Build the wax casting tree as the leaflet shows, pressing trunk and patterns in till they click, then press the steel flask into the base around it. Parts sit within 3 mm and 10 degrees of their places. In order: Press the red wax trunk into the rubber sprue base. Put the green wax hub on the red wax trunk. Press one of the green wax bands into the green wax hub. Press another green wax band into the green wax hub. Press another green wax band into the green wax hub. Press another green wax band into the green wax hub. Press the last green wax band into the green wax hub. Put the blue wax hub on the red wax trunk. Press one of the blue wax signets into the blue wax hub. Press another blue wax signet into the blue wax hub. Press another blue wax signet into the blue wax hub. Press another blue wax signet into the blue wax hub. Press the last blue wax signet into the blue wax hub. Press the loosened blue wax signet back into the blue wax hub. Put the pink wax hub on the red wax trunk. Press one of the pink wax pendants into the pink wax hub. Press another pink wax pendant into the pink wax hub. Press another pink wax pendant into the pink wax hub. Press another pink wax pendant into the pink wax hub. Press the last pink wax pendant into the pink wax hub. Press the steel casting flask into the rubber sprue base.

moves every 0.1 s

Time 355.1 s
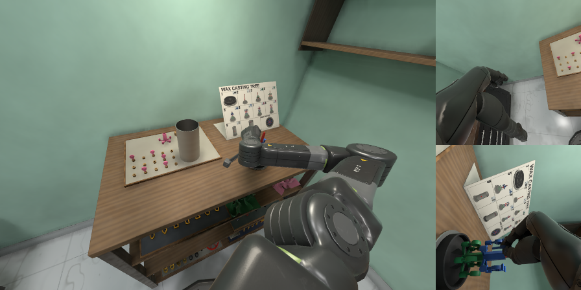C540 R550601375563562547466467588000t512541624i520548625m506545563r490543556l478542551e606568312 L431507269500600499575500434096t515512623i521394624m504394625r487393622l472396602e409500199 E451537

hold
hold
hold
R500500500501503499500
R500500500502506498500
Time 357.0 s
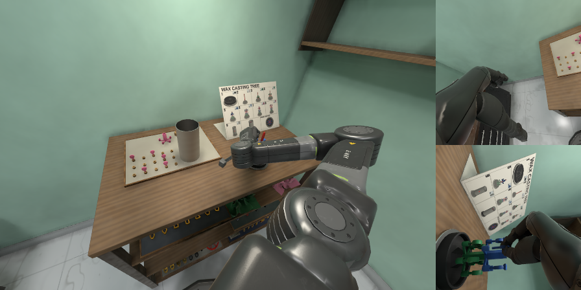C540 R550602375569558543473465590000t512541624i520548625m506545563r490543556l478542551e599559321 L431507269500600499575500434096t515512623i521394624m504394625r487393622l472396602e409500199 E451537

Re492490508
Re492492507
Re492492507
Re492492507
Re492490508
Re492490508
Re492490508
Re492490508
Re492490508
Re492490508
Re492490508
Re492490508
Re492490508
Re492490508
Re492490508
Re492490508
Re492490508
Re492490508
Re492489509
R501500499e482462516 Le499502502
Re460418525
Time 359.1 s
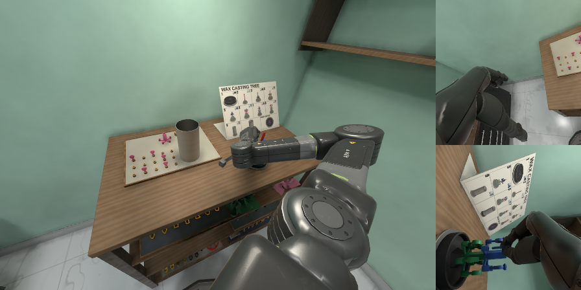C540 R550601375569558543474464590000t512541624i520548625m506545563r490543556l478542551e599558321 L431507269500600499575500434096t515512623i521394624m504394625r487393622l472396602e409500199 E451537

R499501498500500500500e437392532
Re425391535
Re414392538
R474502502500494499500e403399542
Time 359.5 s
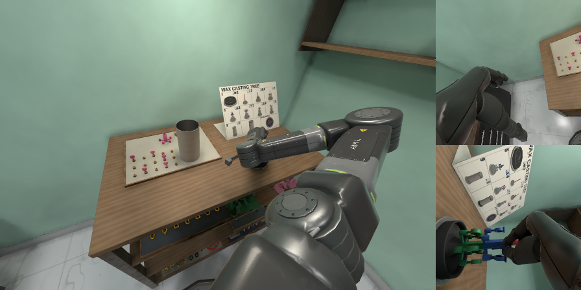C540 R559601374572558538481464591000t512541624i520547624m506545563r490543556l478542551e599544320 L431507269500600499575500434096t515512623i521394624m504394625r487393622l472396602e409500200 E451537

R464504503500494499500e402419546
R456507503499495499500
R454511501499499500500
R458515499498503500500
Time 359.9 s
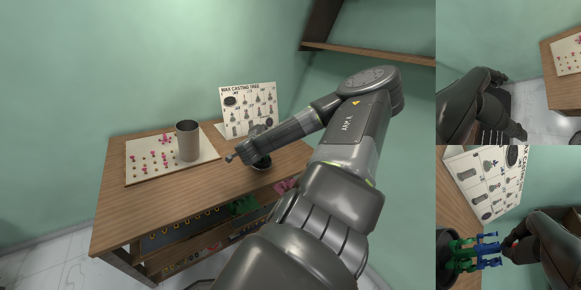C540 R557598376573556539481462591000t513539625i520546624m506545563r490543556l478542551e585526326 L431507269500600499575500434096t515512623i521394624m504394625r487393622l472396602e409500200 E451537

R470515498499506501500
R485509497499506501500
R498501498500504501500
hold
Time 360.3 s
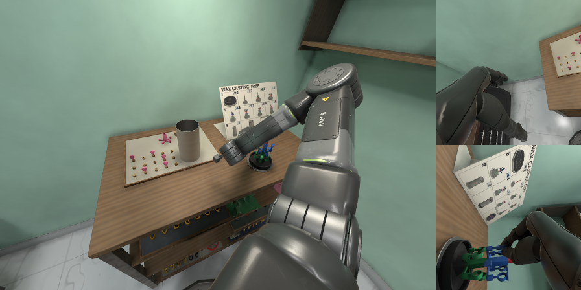C540 R550602375575557533488463592000t513540624i520547624m506545563r490543556l478542551e575529333 L431507269500600499575499434096t515512623i521394624m504394625r487393622l472396602e410500199 E451537

R501499498
hold
hold
R502493498500497499500
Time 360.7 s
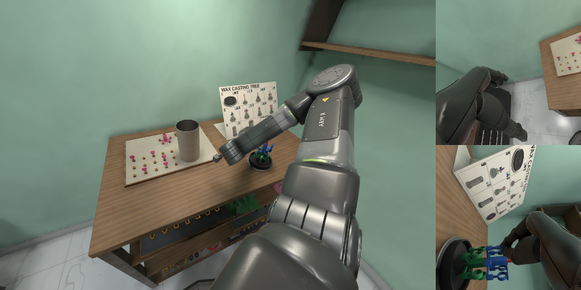C540 R549602375575557532488463592000t513540624i520547624m506545563r490543556l478542551e575529334 L431507269500600499575500434096t515512623i521394624m504394625r487393622l472396602e409500199 E451537

R504487495500493499500
R508485492500487498500e502470484
R513489489500483498500e501464479
R516496488499481498500
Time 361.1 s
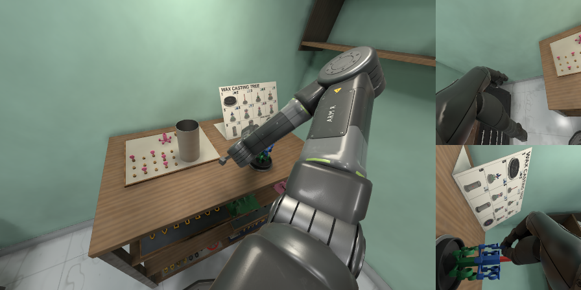C540 R552598373571555544474463589000t513540624i520547624m506545563r490543556l478542551e576518327 L431507269500600499575499434096t515512623i521394624m504394625r487393622l472396602e409500199 E451537

R515503488499483498500
R510510492499488499500
R505514496500494499500
R502511498500498500500
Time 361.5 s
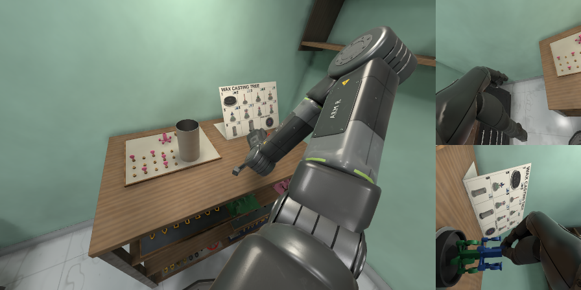C540 R556600371563555555458465584000t513540624i520547624m506545563r490543556l478542551e576514324 L431507269500600499575500434096t515512623i521394624m504394625r487393622l472396602e409500200 E451537

hold
hold
R500499498
hold
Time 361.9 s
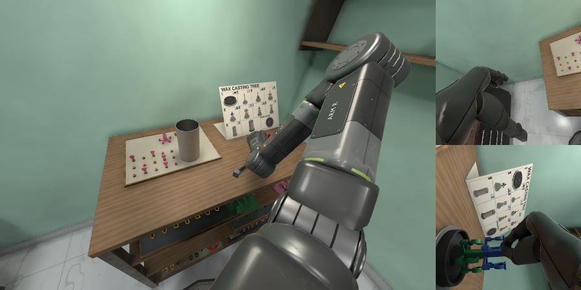C540 R556602371563555555458465584000t513540624i520547624m506545563r490543556l478542551e576515325 L431507269500600499575500434096t515512623i521394624m504394625r487393622l472396602e409500199 E451537

R500500499499500501500
R500501499497501503500
R500502499497502503500
R500505499
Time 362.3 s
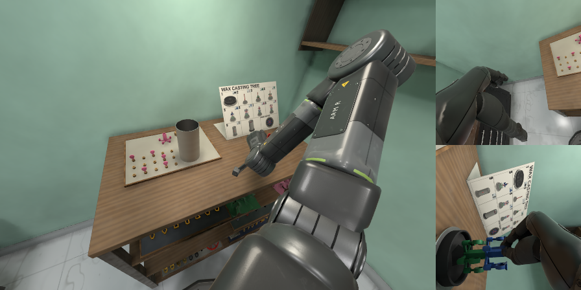C540 R556602371562558553459466585000t513540624i520547624m506545563r490543556l478542551e577514324 L431507269500600499575500434096t515512623i521394624m504394625r487393622l472396602e409500199 E451537

R500509498
R501510498
R501507498
R501503498
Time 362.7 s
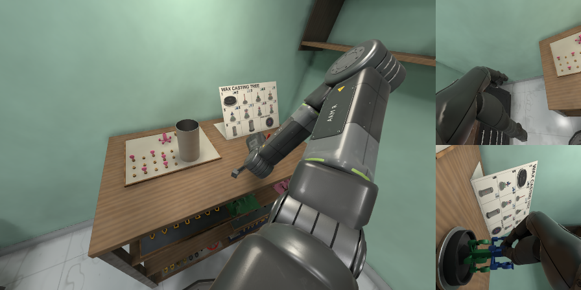C540 R555605371562558552460466585000t513540624i520547624m506545563r490543556l478542551e578518326 L431507269500600499575500434096t515512623i521394624m504394625r487393622l472396602e409500199 E451537

R501501498
R501498499e497498501
R501497499e496497500
hold
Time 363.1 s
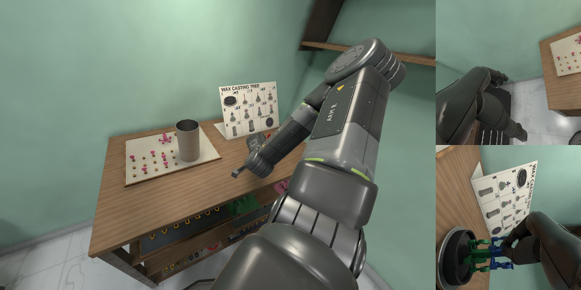C540 R556605371562559552460467585000t513540624i520547624m506545563r490543556l478542551e577517326 L431507269500600499575500434096t515512623i521394624m504394625r487393622l472396602e409500199 E451537

hold
hold
hold
Rt507514495i499492496
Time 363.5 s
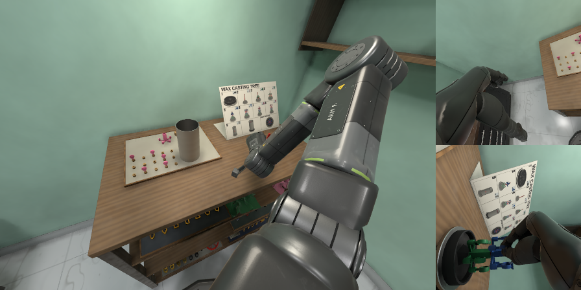C540 R556605371562559552460467585000t513540624i520547624m506545563r490543556l478542551e577516325 L431507269500600499575500434096t515512623i521394624m504394625r487393622l472396602e410500199 E451537

Rt502505499i499498499
Rt500499500i500501500
hold
Rt502498500i501502501
